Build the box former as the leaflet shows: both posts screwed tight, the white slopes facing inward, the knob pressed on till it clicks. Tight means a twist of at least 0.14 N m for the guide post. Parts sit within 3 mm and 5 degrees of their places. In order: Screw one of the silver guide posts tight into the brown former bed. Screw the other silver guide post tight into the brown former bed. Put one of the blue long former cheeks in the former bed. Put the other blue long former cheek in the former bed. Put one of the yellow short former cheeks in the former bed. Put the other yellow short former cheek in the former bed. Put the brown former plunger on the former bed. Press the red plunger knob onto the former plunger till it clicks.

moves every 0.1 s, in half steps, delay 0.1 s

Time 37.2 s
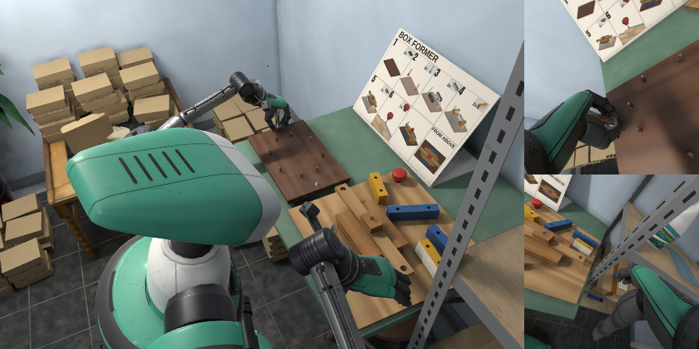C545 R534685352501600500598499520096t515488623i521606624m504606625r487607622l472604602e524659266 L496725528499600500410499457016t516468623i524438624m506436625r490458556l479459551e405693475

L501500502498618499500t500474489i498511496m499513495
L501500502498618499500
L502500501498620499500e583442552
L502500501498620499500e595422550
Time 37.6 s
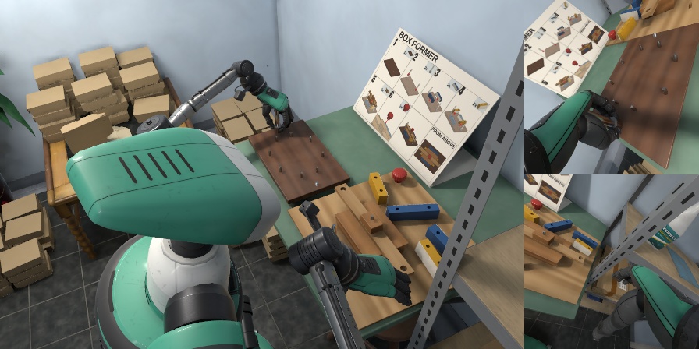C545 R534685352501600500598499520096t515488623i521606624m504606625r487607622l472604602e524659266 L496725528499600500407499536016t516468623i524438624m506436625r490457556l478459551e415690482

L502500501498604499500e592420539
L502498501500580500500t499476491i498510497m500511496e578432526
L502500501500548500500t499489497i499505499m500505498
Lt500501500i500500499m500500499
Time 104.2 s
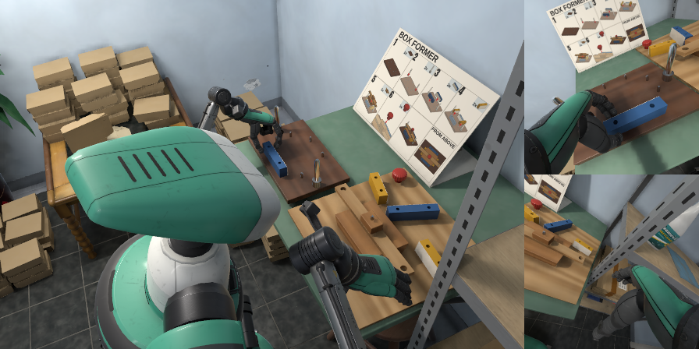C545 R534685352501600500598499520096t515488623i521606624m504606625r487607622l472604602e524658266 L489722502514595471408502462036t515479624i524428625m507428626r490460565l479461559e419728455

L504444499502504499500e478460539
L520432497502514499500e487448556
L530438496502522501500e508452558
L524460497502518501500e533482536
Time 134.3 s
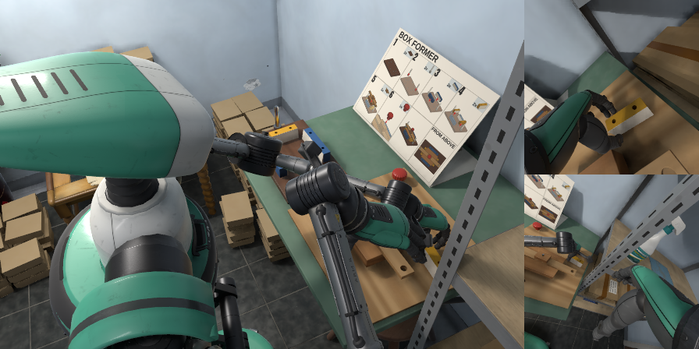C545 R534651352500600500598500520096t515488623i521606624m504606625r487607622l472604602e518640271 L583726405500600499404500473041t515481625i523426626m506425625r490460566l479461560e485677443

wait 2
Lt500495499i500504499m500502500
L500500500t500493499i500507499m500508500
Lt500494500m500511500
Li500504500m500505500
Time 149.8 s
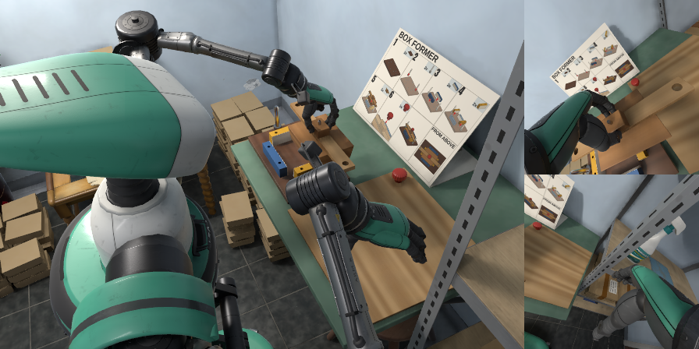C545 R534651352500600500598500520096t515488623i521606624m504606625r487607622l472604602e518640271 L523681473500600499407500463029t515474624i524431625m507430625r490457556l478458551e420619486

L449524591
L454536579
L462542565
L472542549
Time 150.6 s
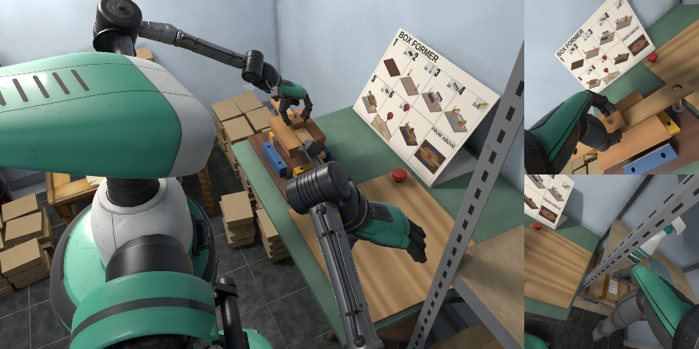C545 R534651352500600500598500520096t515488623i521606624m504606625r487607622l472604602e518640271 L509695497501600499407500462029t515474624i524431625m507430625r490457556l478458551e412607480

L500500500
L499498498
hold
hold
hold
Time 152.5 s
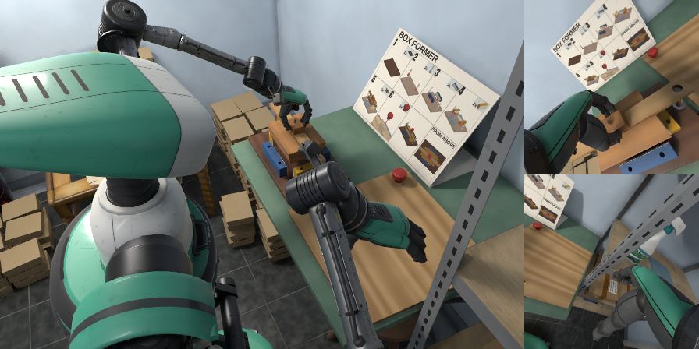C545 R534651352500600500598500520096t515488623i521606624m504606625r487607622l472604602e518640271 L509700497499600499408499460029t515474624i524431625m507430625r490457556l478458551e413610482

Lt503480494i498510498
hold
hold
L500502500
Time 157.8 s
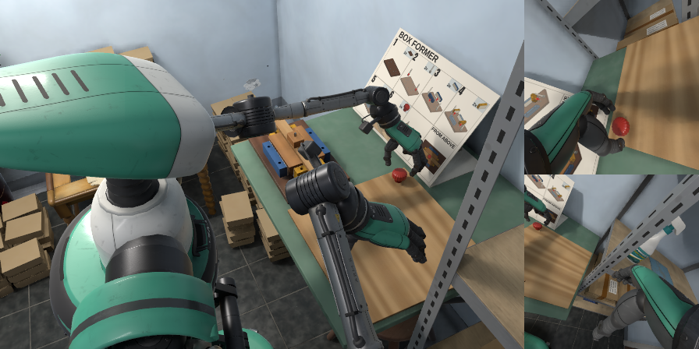C545 R534651352500600500598500520096t515488623i521606624m504606625r487607622l472604602e518640271 L581719468499600499416500554056t515488624i524418625m507418625r490460566l479461559e483663460

hold
L501500502
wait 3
L498504501
L498512499
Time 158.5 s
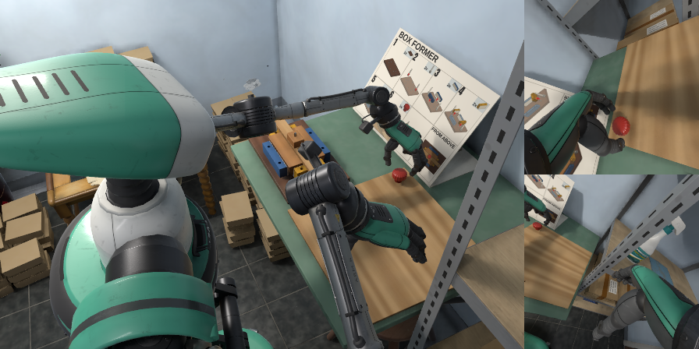C545 R534651352500600500598500520096t515488623i521606624m504606625r487607622l472604602e518640271 L581720468499600499416500554056t515488624i524418625m507418625r490460566l479461559e484663460

L499522498
L499526498
L501522498
L499516498
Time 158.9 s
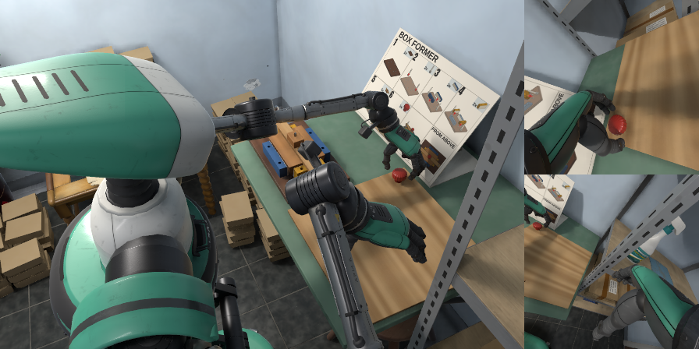C545 R534651352500600500598500520096t515488623i521606624m504606625r487607622l472604602e518640271 L581724468499600499416500554056t515488624i524418625m507418625r490460566l479461559e484663459

L499508498
hold
hold
Lt500496500i500503500m500503500
Lt500491500i500508500m500508500
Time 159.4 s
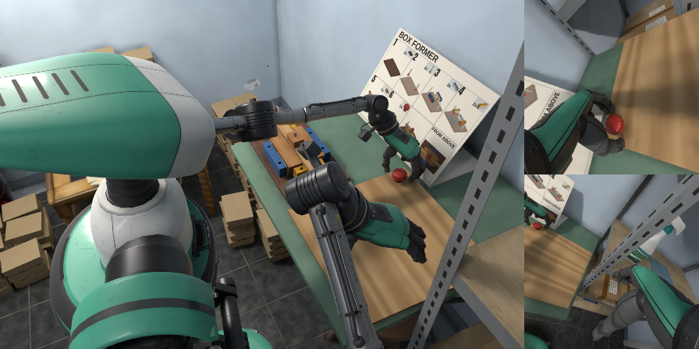C545 R534651352500600500598500520096t515488623i521606624m504606625r487607622l472604602e518640271 L581726468499600499416500554056t515488624i524418625m507418625r490460566l479461559e485664458

Lt500487500i500512500m500512500
L500500500t500489500i500512500m500512500
Lt500497500i500502500m500501500
Lt501487497i499505499m499505498r500500498l500500498
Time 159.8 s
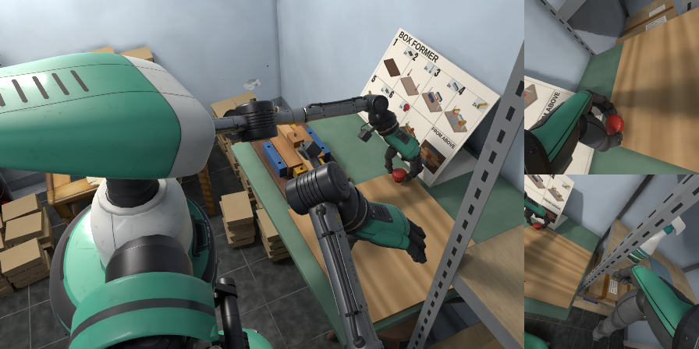C545 R534651352500600500598500520096t515488623i521606624m504606625r487607622l472604602e518640271 L581726468499600499416500554034t515478625i524429625m507428625r490460566l479461559e485664458

L500500500500502500500t502475492i499510497m499510496r500500497l501500497
Lt503471490i498514496m499514495
Li498514496m500514495r500500497l501499497
Lt503472491i498517496m500517495r500500497
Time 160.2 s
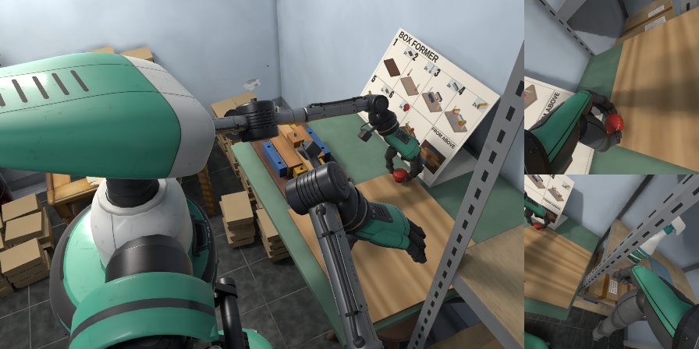C545 R534651352500600500598500520096t515488623i521606624m504606625r487607622l472604602e518640271 L581726468499600499416500554031t515474624i524429625m506428625r490460563l479461557e485664458

Ll500500498
Lt502472490r500500497l500500498
L498498501t502472490i498515496m500515495l500500498
L498490501t502475491i498513496m500513495r500499497l500499498
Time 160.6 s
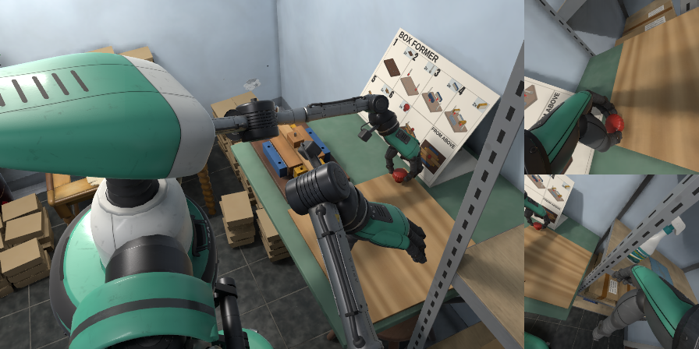C545 R534651352500600500598500520096t515488623i521606624m504606625r487607622l472604602e518640271 L581726468499600499416500554030t515475624i524430625m506429625r490460560l479460554e485664458

L498480501t502477493i498512497m500512496l500499498
L500464500t502478493i498511497r500499498
L498456501l500499499
L500458500m499511496r499499499
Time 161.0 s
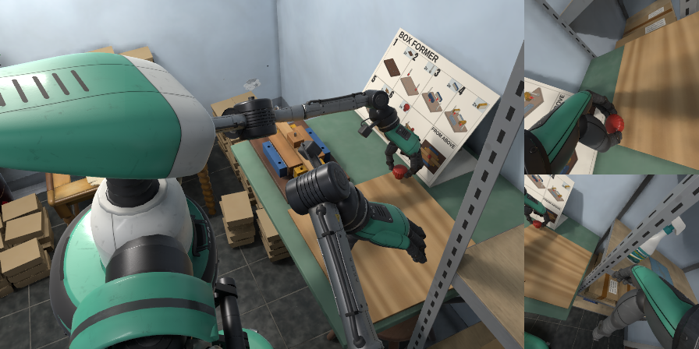C545 R534651352500600500598500520096t515488623i521606624m504606625r487607622l472604602e518640271 L581721468499600499416500554031t515475624i524430625m507429625r490459557l479459552e484663459

L500470500m499512496
L502484499t502476493i499512497r500499499
L499494498
hold
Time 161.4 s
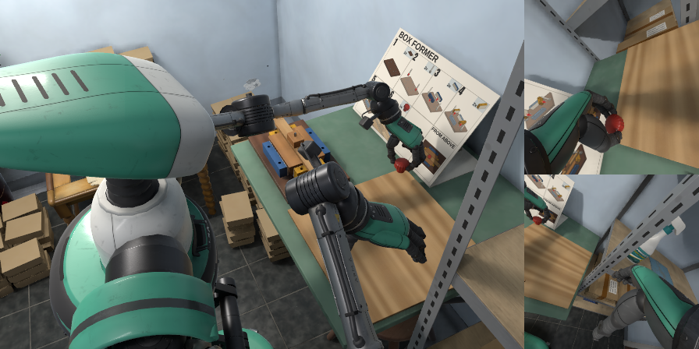C545 R534651352500600500598500520096t515488623i521606624m504606625r487607622l472604602e518640271 L581716468499600499416500554031t515475624i524430625m506429625r490458556l478458551e483662461

hold
hold
L489494505500502500500
L476488511500506500500
L450480522500514500500
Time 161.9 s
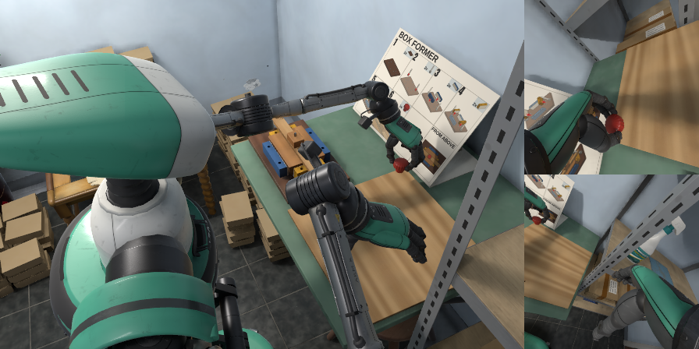C545 R534651352500600500598500520096t515488623i521606624m504606625r487607622l472604602e518640271 L580715468499600499417500555031t515475624i524430625m506429625r490458556l478458551e482663462

L427472529500520500500e437500551
L399464541500528500500
L382460547498532501500
L373462552498534501500
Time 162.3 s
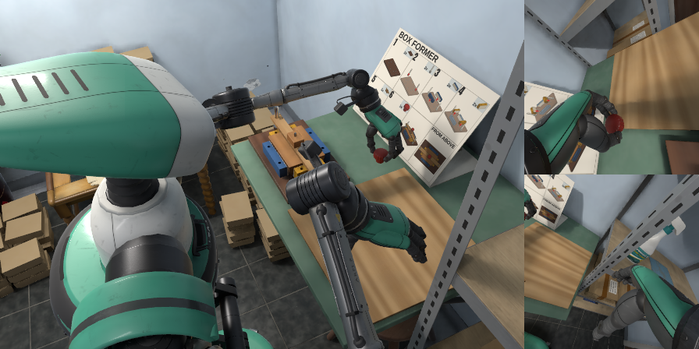C545 R534651352500600500598500520096t515488623i521606624m504606625r487607622l472604602e518640271 L564709475500600500426500567031t515475624i524430625m506429625r490458556l478458551e470663471

L373462552498536501500t501477493r499499500
L375462550498536501500
L375460550499536502500
L373462550499536502500
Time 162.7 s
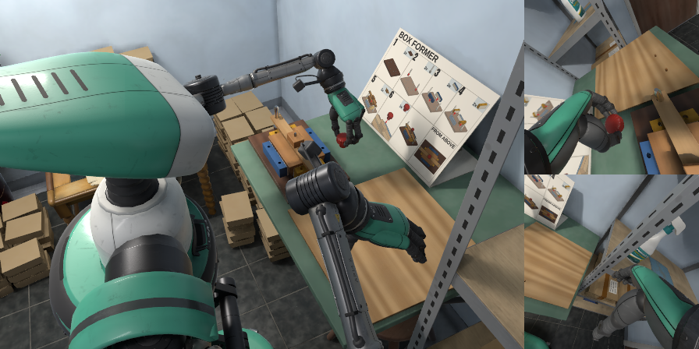C545 R534651352500600500598500520096t515488623i521606624m504606625r487607622l472604602e518640271 L539702485500600500444500583031t515475624i524430625m506429625r490457556l478458551e451660481

L376464547499536502500
L389474541499530502500e433442521
L410484536499526502500
L437498526499518502500
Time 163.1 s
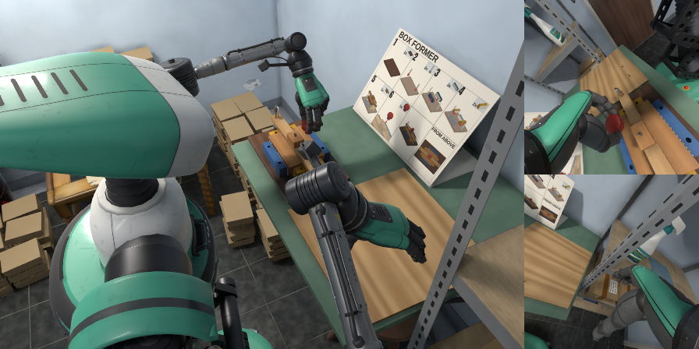C545 R534651352500600500598500520096t515488623i521606624m504606625r487607622l472604602e518640271 L516696494500600500464500593031t515475624i524430625m506429625r490457556l478458551e436650487

L463508517498510501500
L483512507498504501500
L495508504
hold
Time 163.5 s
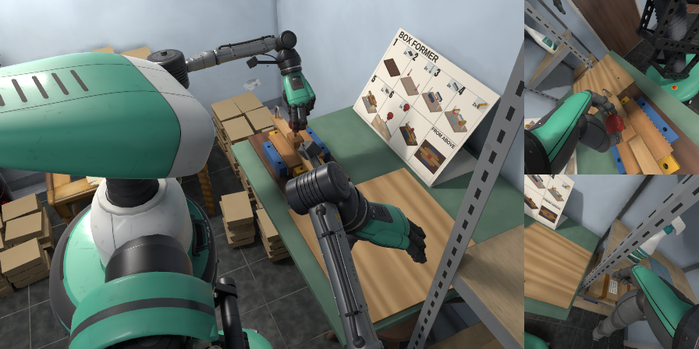C545 R534651352500600500598500520096t515488623i521606624m504606625r487607622l472604602e518640271 L509697497500600499470501595031t515475624i524430625m506429625r490457556l478458551e431644488

L500500500
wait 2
L498502501
L498504499502500501500
L498506499
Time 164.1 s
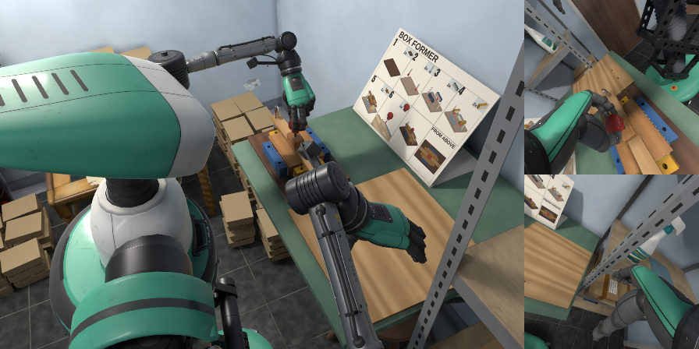C545 R534651352500600500598500520096t515488623i521606624m504606625r487607622l472604602e518640271 L509698497499600499470500595031t515475624i524430625m506429625r490457556l478458551e431645488

L499508498
L500512500
L500518500
L500520500
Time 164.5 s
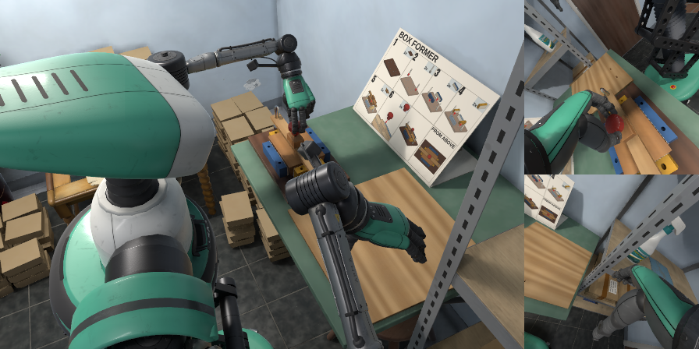C545 R534651352500600500598500520096t515488623i521606624m504606625r487607622l472604602e518640271 L509700497499600500470499595031t515475624i524430625m506429625r490457556l478458551e431645488

L500520500
L500514500
L500514500
Lt502476493i498512497m501512496
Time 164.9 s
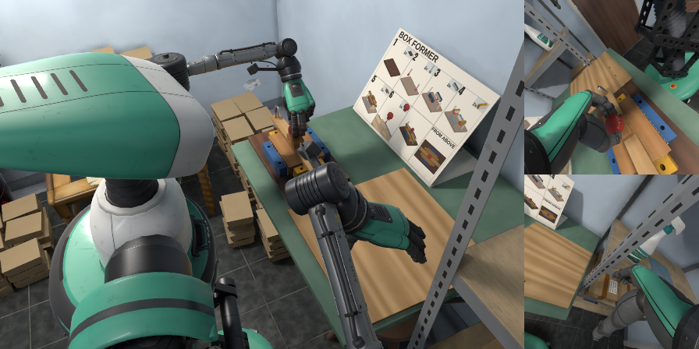C545 R534651352500600500598500520096t515488623i521606624m504606625r487607622l472604602e518640271 L509703497499600500470500595031t514476624i524431625m506430625r490457556l478458551e431646488

L500512500500502500500t502475492i498513496
L500508500t502473492m500513496
L498502501
L498496501t502472491
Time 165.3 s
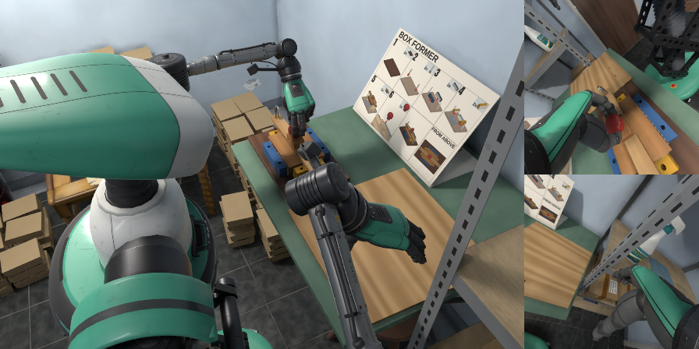C545 R534651352500600500598500520096t515488623i521606624m504606625r487607622l472604602e518640271 L509703497500600500471500596030t515476624i524431625m507430625r490457556l478458551e431646488

L500488500
L500484500
L500482500
Lt502474492
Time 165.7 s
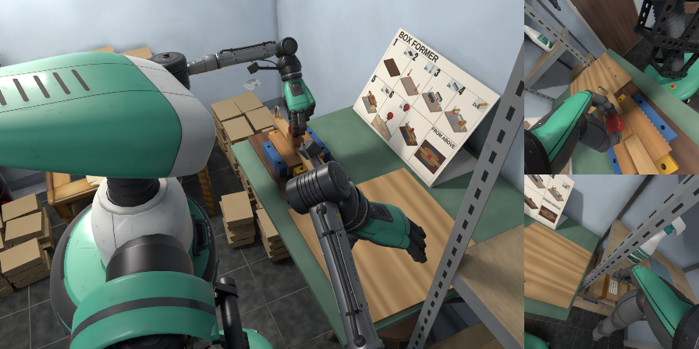C545 R534651352500600500598500520096t515488623i521606624m504606625r487607622l472604602e518640271 L509702497499600500471500596030t515475624i524431625m506429625r490457556l478458551e431646488

hold
L499492498
Lt501476492i497512497m500513495
hold
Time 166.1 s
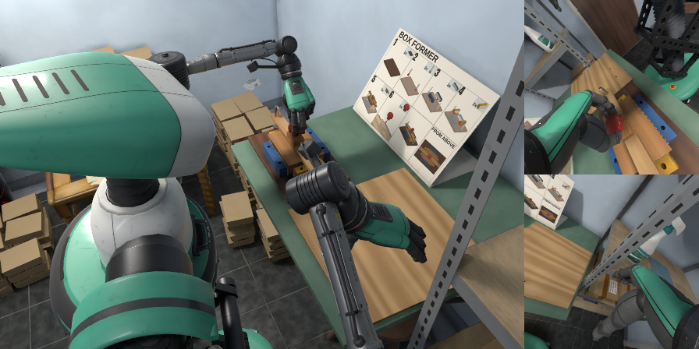C545 R534651352500600500598500520096t515488623i521606624m504606625r487607622l472604602e518640271 L509701497499600500471500596030t515476624i524431625m506430625r490457556l478458551e431645488

hold
L498500501
L500504500
L500508500
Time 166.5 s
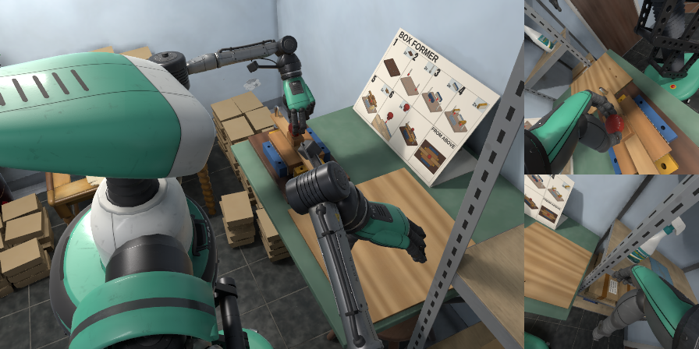C545 R534651352500600500598500520096t515488623i521606624m504606625r487607622l472604602e518640271 L509701497499600500471500596031t514476624i523430625m506430625r490457556l478458551e431645488

L500508500t501482495i499510498m500509497
Lt500494499i500503499m500503499
Lt500501500i500499500m500499500
Lt500501500m500499500
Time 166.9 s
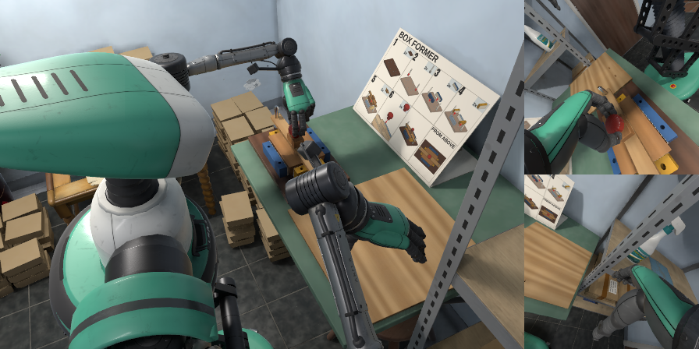C545 R534651352500600500598500520096t515488623i521606624m504606625r487607622l472604602e518640271 L509702497499600500471500596032t514476624i523430625m506429625r490457556l478458551e431646488

L500500500t500502500i499498500m500498500
Lt500502500i500498500m500498500
Lt500507500i500494500m500495500r500501501l500501501
Lt500509500i500491500m500492500r500500503l500501504
Lt500507500i500494500m500494500r500502506l500501503
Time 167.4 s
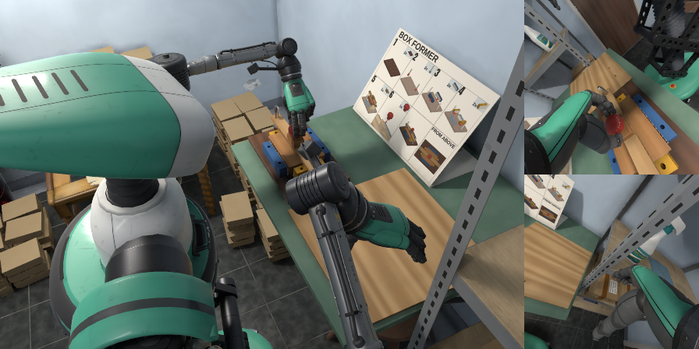C545 R534651352500600500598500520096t515488623i521606624m504606625r487607622l472604602e518640271 L509702497499600500471500596043t515482624i523424625m506424625r490458557l478459552e431646488

Li501497500m500497500r500501503l501501506
Lr501503504l501501504
Lr501502503l501501504
Lr500501503
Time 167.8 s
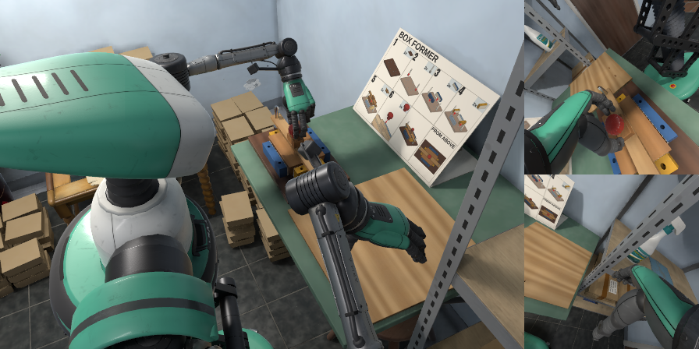C545 R534651352500600500598500520096t515488623i521606624m504606625r487607622l472604602e518640271 L509702497499600500471500596052t514487624i524420625m506420625r490460562l479461558e431646488

hold
L500498500r500500502
L498490499r500499502
L497478497
L494456485
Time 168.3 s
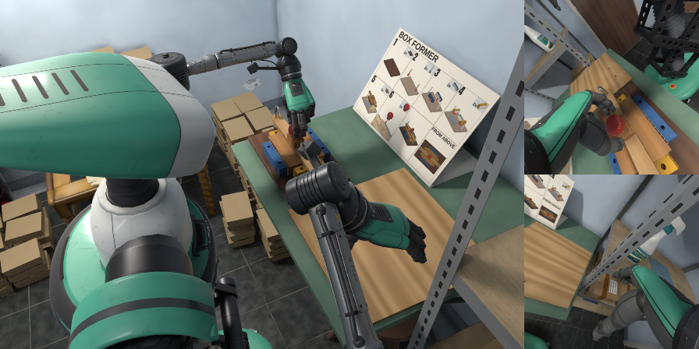C545 R534651352500600500598500520096t515488623i521606624m504606625r487607622l472604602e518640271 L509701497499600500471500596053t514487624i524420625m506420625r490460566l479461559e431646488

L490434472
L485414454
L482404443
L481412441
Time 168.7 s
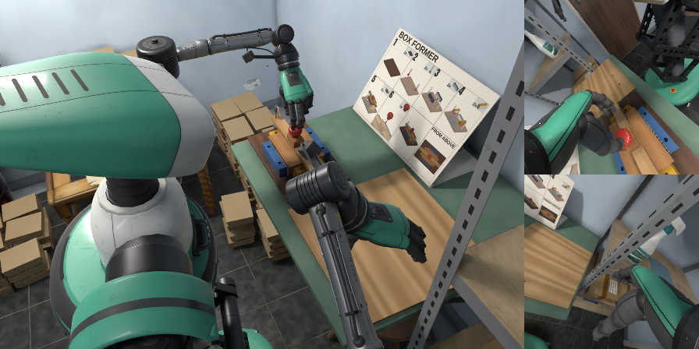C545 R534651352500600500598500520096t515488623i521606624m504606625r487607622l472604602e518640271 L507688491499600501471499596053t514487624i524420625m506420625r490460566l479461559e426636488

L481430447
L486458464
L493478481
L498494492
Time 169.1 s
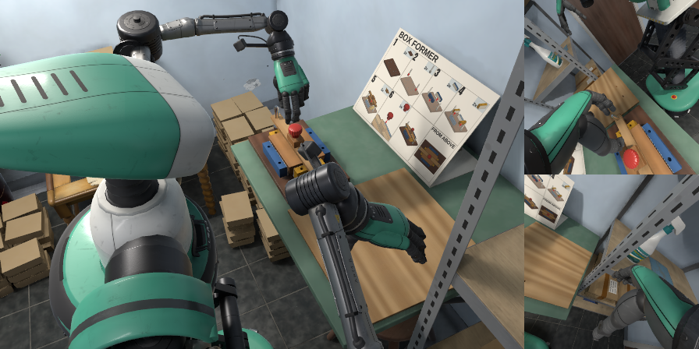C545 R534651352500600500598500520096t515488623i521606624m504606625r487607622l472604602e518640271 L503675481499600501471499596053t514487624i524420625m506420625r490460566l479461559e421619486

L499498498
hold
hold
hold
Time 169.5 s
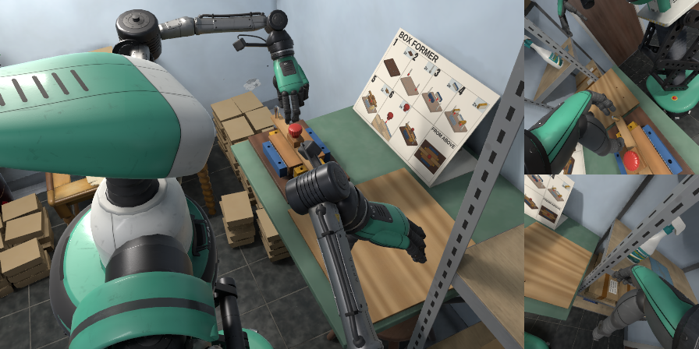C545 R534651352500600500598500520096t515488623i521606624m504606625r487607622l472604602e518640271 L503675481499600500471500596053t514487624i524420625m506420625r490460566l479461559e420618486

hold
hold
hold
hold
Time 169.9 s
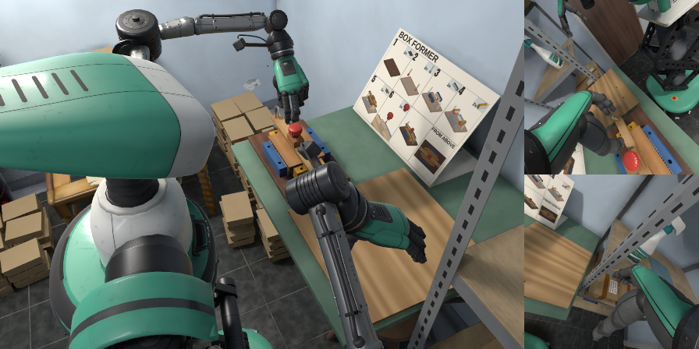C545 R534651352500600500598500520096t515488623i521606624m504606625r487607622l472604602e518640271 L503675481499600500471500596053t514487624i524420625m506420625r490460566l479461559e420618486

done
